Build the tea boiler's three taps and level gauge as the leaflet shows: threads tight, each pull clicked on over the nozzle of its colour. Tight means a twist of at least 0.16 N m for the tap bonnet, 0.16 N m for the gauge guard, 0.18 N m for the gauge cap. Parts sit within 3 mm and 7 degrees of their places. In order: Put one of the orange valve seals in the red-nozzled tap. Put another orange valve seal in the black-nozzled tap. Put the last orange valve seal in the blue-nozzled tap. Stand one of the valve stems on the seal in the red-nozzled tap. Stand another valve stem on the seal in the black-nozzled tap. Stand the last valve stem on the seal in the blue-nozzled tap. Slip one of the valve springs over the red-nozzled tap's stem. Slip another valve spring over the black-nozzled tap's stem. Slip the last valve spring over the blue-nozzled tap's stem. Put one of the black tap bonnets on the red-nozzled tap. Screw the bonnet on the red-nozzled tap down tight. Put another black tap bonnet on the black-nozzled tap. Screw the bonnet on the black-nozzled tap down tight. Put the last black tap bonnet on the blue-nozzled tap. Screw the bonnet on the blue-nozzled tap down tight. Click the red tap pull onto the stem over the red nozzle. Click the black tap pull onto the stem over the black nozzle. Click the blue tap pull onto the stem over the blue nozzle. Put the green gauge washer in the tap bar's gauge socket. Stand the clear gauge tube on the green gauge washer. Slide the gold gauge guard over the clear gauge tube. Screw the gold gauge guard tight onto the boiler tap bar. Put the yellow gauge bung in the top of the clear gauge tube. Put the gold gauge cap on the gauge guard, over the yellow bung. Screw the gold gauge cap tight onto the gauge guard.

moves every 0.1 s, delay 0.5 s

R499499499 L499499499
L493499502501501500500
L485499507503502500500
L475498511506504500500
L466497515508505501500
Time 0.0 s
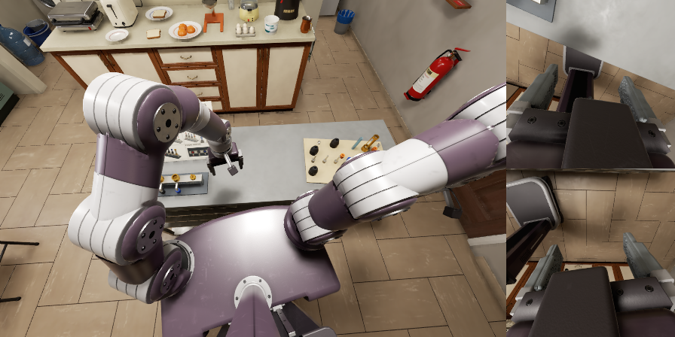C562 R622652302500600500596500527094e576544288 L474660334500600500596500527094e460546295

L461496517509505501500
L460496518509506501500
L460495518509506502500
L460495519509506502500
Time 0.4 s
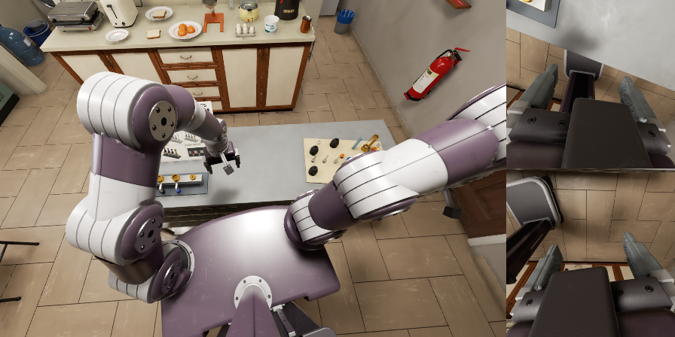C562 R622652302500600500596500527094e576544288 L470660336500600503597499525094e459546295

L460496519509506501500
L460496519509505501500
L460496518509505502500
L460496518509506502500
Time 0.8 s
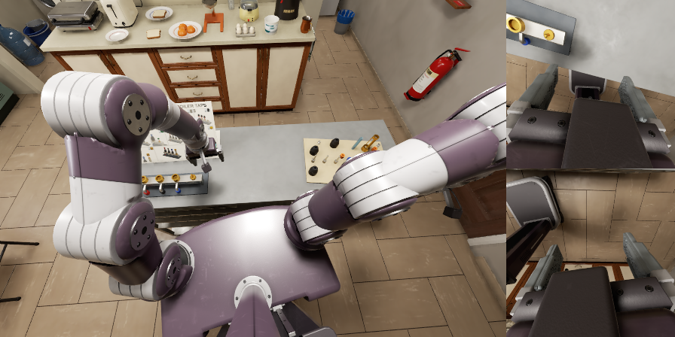C562 R622652302500600500596500527094e576544288 L454659344500599516599497516094e451545295

L461495518509506501500
L461495517509505501500
L461495517509505501500
L461495518510506501500
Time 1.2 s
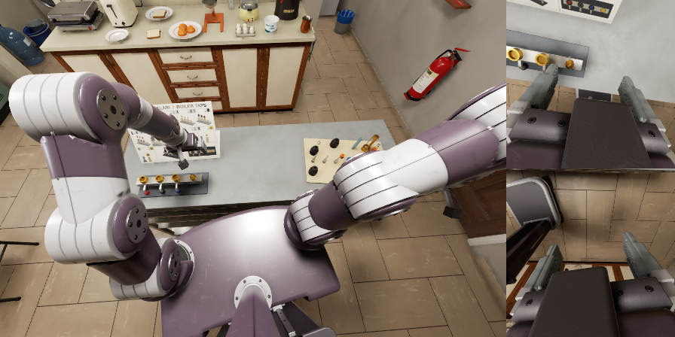C562 R622652302500600500596500527094e576544288 L437657352501596528600497507094e441545295

L467496516508505501500
L475497511506503501500
L485498507504502501500
L494498502
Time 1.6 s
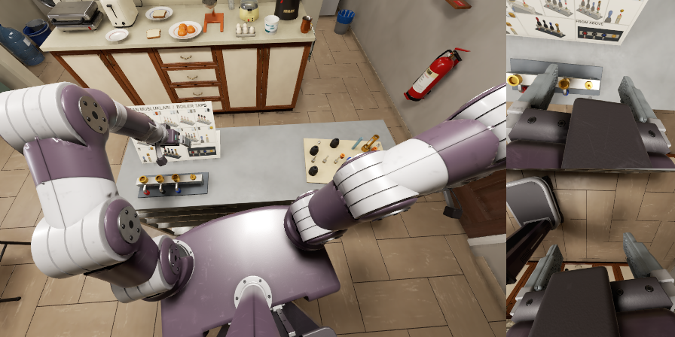C562 R622652302500600500596500527094e577544288 L421655360503592540600498498094e433549294

hold
L500499499
hold
hold
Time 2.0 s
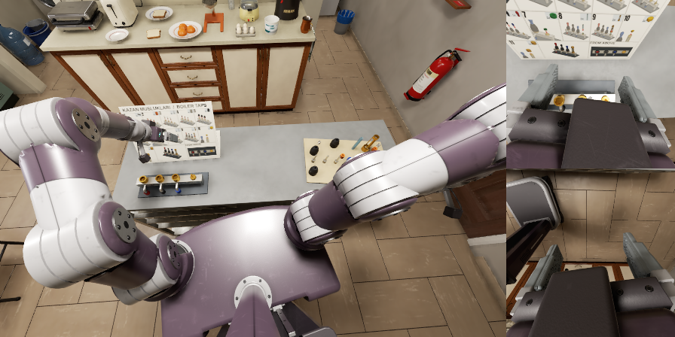C562 R622652302500600500596500527094e577544288 L408654367505587549600499491094e426555293

hold
L499499499
hold
hold
hold
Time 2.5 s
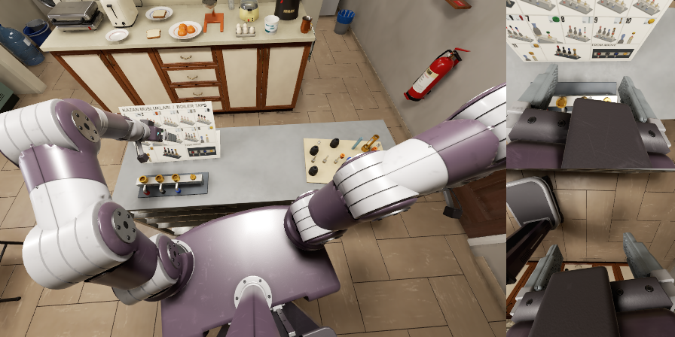C562 R622652302500600500596500527094e577544288 L407654367505587550600500490094e425555293

B500498499
B499491497
B498482495
B497473492
B496465490
B495457487
B495451485
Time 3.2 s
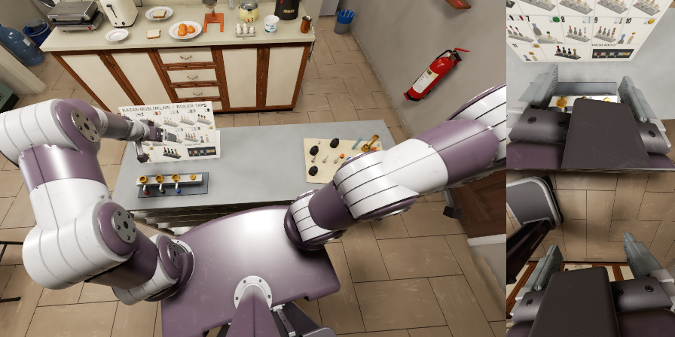C562 R622652302500600500596500527094e577544288 L407654367505587550600500490094e425555293

B494446484
B493441482
B493437481
B493435481
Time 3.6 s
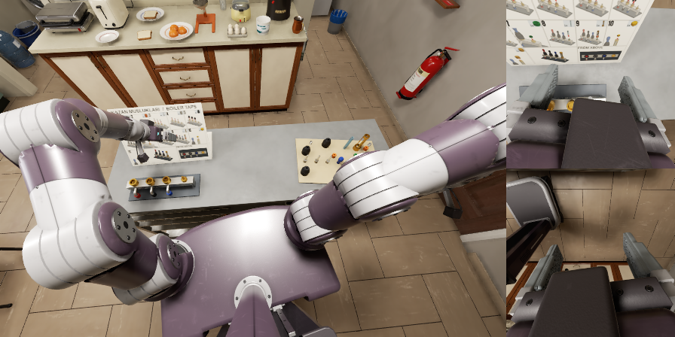C562 R623652302500600500596500527094e578544288 L408654367505587550600500490094e427555293

B493434480
B493435480
B493437481
B493439482
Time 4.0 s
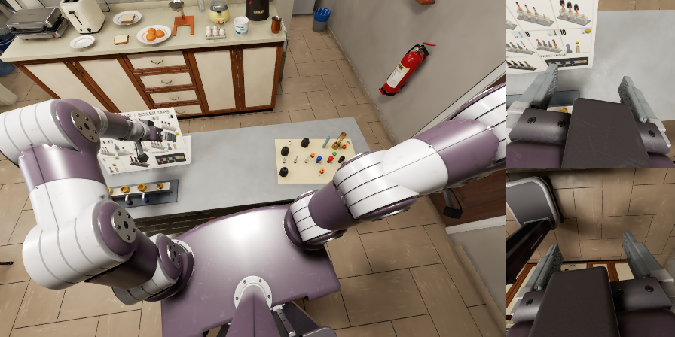C562 R622652302500600500596500527094e577544288 L408654367505587550600500490094e426555293

B493442482
B494448484
B495454486
B496462489
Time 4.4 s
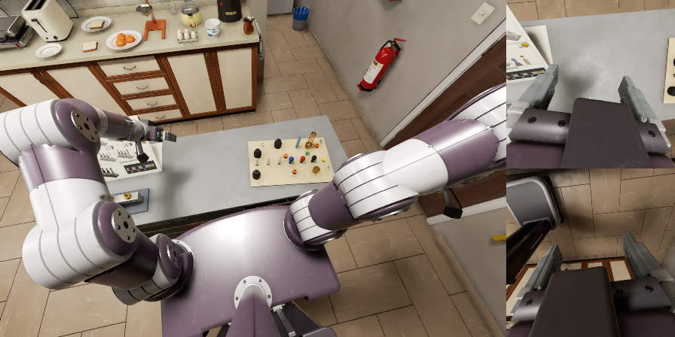C562 R622652302500600500596500527094e576544288 L407654367505587550600500490094e425555293

B497469491
B497478493
B498486496
hold
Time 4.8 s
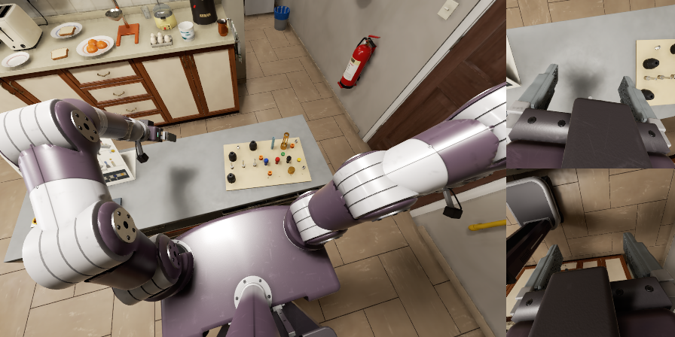C562 R621652302500600500596500527094e576544288 L407654367505587550600500490094e424555293

hold
hold
hold
hold
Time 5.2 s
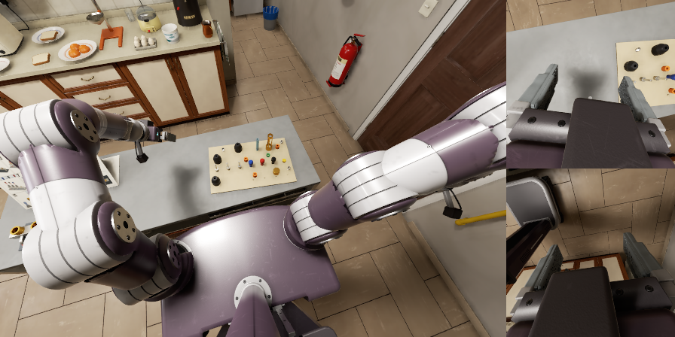C562 R621652301500600500596500527094e575543287 L406654367505587550600500490094e424555293

hold
L500499499
hold
hold
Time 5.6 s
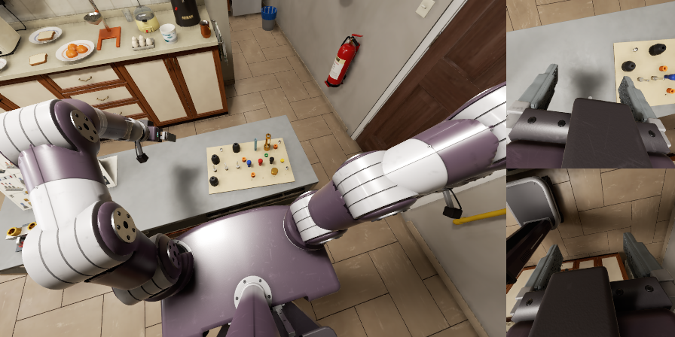C562 R622652302500600500596500527094e577544288 L407654367505587550600500490094e425555293

hold
R491501504 L503502496499499500500
R481504511 L508504493497498500500
R471506517 L511506490495497500500
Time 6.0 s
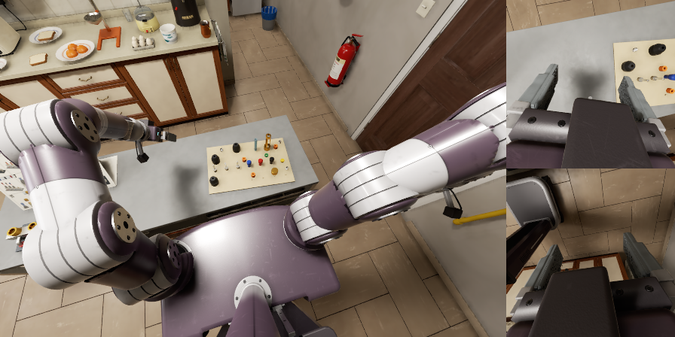C562 R622652302500600500596500527094e576544288 L407654367505587550600500490094e425555293

R465506521 L514508487494496499500
R462507523 L516509486494496499500
R461508524 L516509486494496499500
R461508524 L516509486494496499500
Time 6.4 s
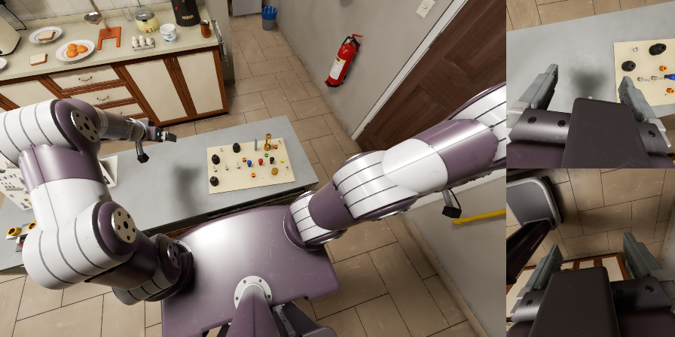C562 R621652303500600500596500527094e576543288 L408654366505587549600500491094e425555293

R462507523 L516509486493496499500
R462507523 L516509486493496499500
R462507524 L516508486494496499500
R462507524 L516508486494496500500
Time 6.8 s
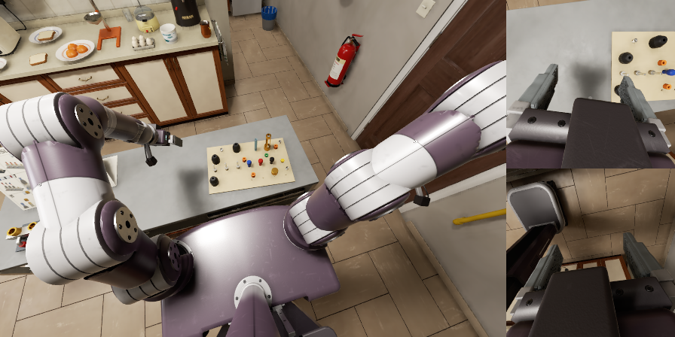C562 R607656312501600499596500527094e570542293 L414657361503591542600499496094e429553294

R462507523 L516508486494496500500
R462507523 L517508485494496499500
R462507523 L517508485493496499500
R462507523 L516508486493496499500
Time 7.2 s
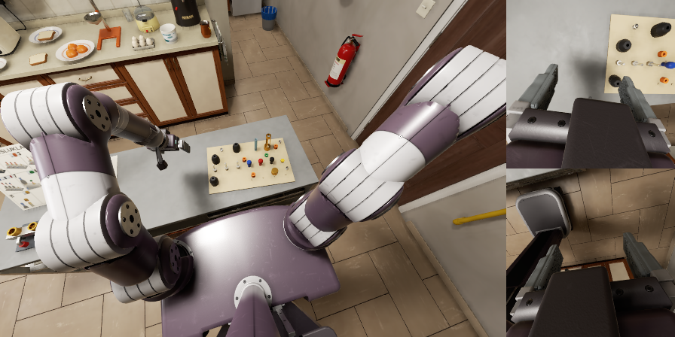C562 R590659322501600499596500527094e563542299 L421662356501594533600498503094e432551297

R461508523 L516508486494495499500
R462508524 L517508486494495499500
R462507524 L517508486494496499500
R462507524 L516507486494496499500
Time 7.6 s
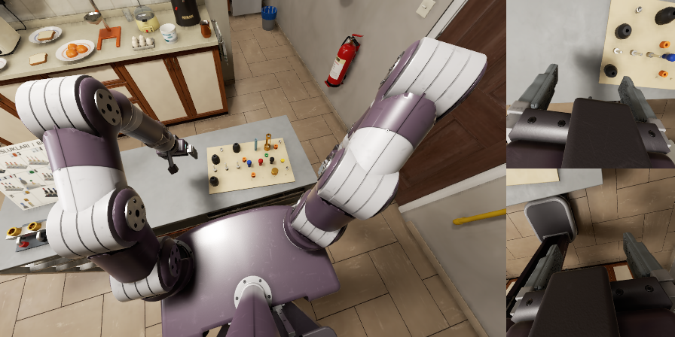C562 R574663333501600499596499527094e556543307 L429665350500597525600498509094e436550300

R462507524 L516507486494496499500
R462508524501501501500 L517508486494496499500
R463508522 L516508486494496499500
R470506517501500501500 L513506489495497499500
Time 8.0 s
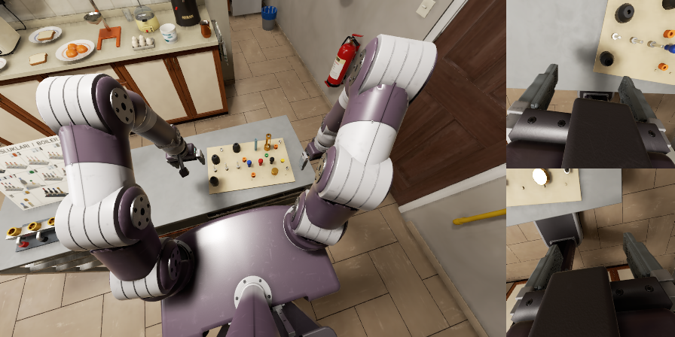C562 R558666344501600499596499527094e548546315 L436669344499599515599498517094e440551302

R479503512 L509503492496498499500
R489501505 L505501495
R497500501
hold
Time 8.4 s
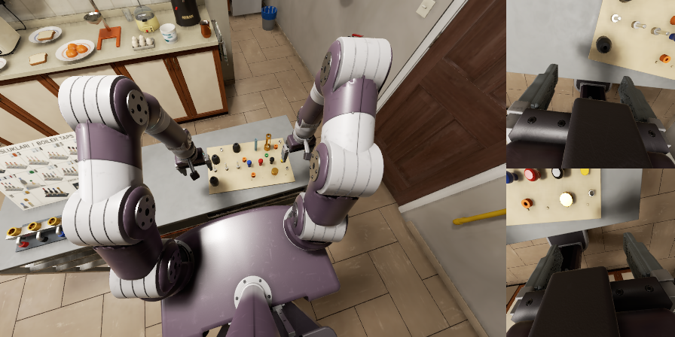C562 R542670355501600499597499526094e539550323 L444673338499600506597500523094e445553304

R500499499
hold
hold
hold
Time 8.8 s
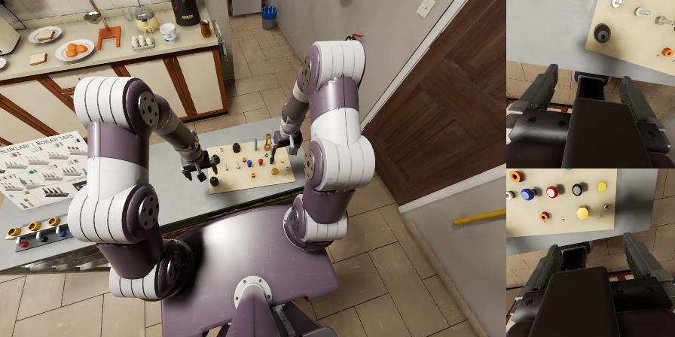C562 R532672360501600500597499526094e534553327 L448675335500600500596500526094e447554305

R500498498
hold
hold
R499499499
hold
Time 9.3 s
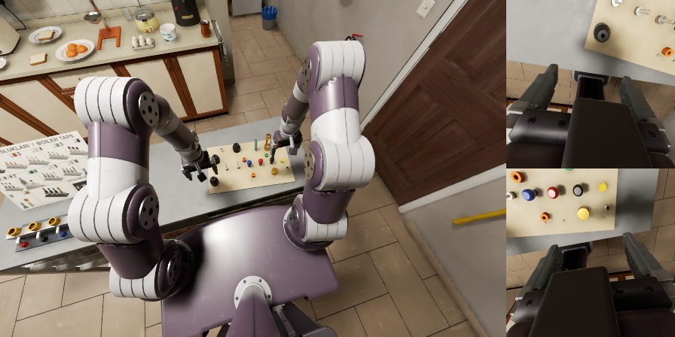C562 R532672360500600500597500526094e534553327 L448675335500600500597500526094e447554306

R494501500500500500497
R485505502
R474509504500500500491
R464513507
R458516508500500500494
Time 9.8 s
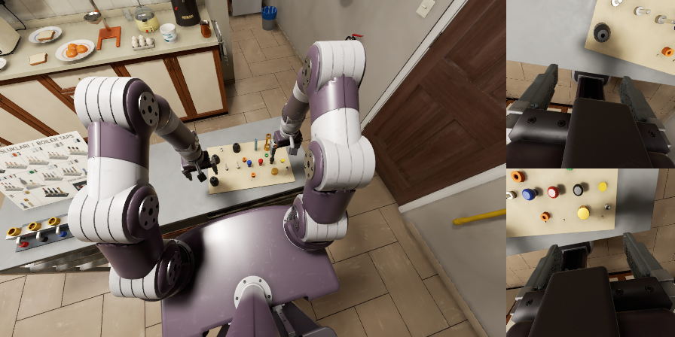C562 R532672360500600500597500526094e534553327 L448675335500600500597500526094e447554306

R457516507
R457515507501499501494
R456515507
R462514507501500501497
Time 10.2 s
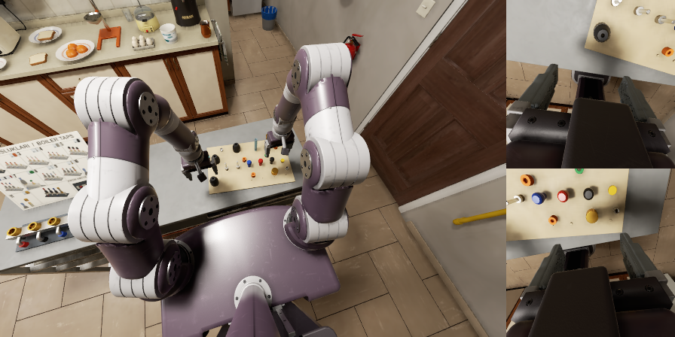C562 R524675362500600500597500526085e529556329 L448675335500600500597500526094e447554306

R472511505
R482506503
R493502501
hold
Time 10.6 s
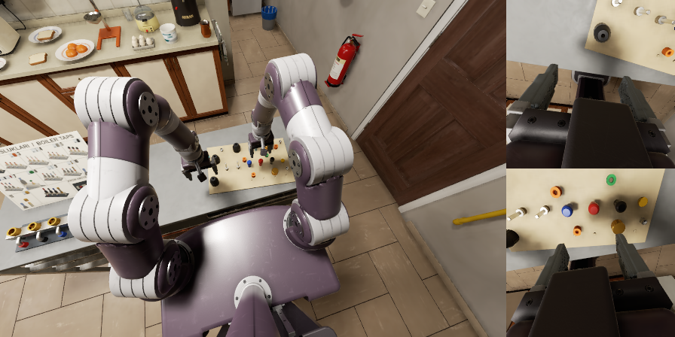C562 R505683366501600500596499527073e518563333 L448675335500600500597500526094e447554305

R501499499500500501500
hold
L500499499
R498503501500500500494
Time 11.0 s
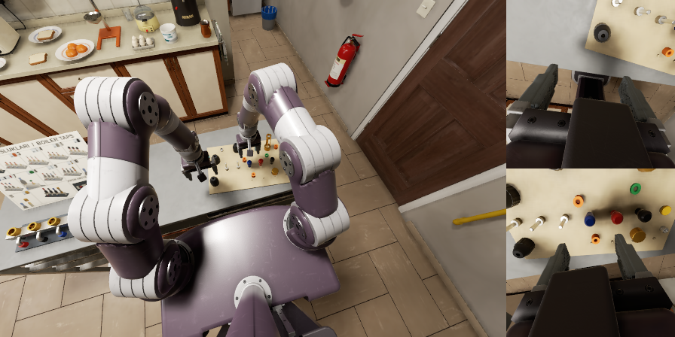C562 R495687368501600500596499526070e510570334 L448675335500600500597500526094e447554305

R496510505
R494518509500500500489
R491524512
R489528514501500500488
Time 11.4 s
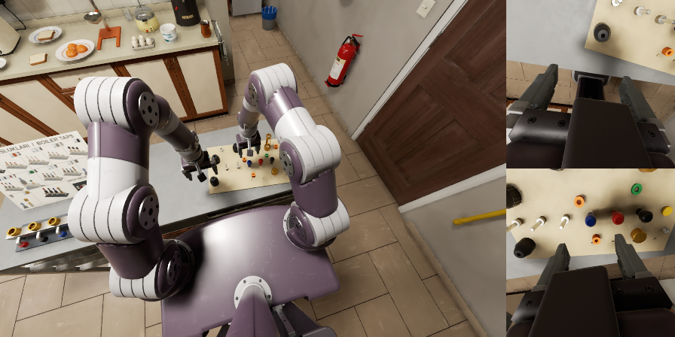C562 R495687368500600500596500526070e509570335 L448675335500600500597500526094e447554305

R489530515
R491526512501500501495
R493518509
R496510505
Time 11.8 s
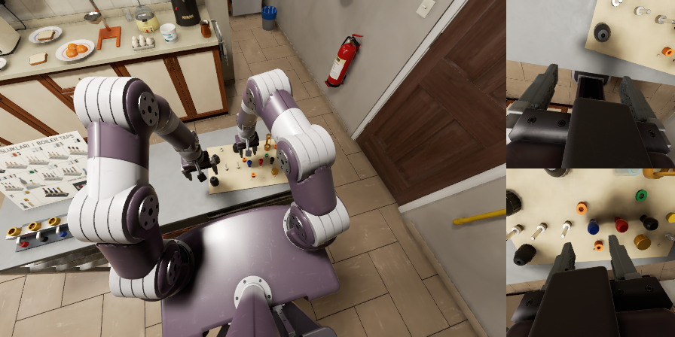C562 R493693371500600500596500526052e508575337 L448675335500600500597500526094e447554305

R499504502
R500500500
R500499499500500500500
hold
